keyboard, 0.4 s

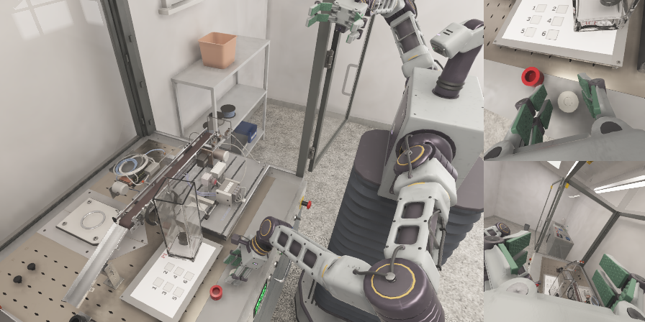R 230 237 837, -61 7 -79, -79 -16 60, 112. L -30 911 526, -55 83 -5, -10 0 100, 58. Camera 928, 0 64 77, 100 0 0

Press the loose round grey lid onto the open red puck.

L> f2 q1 x26
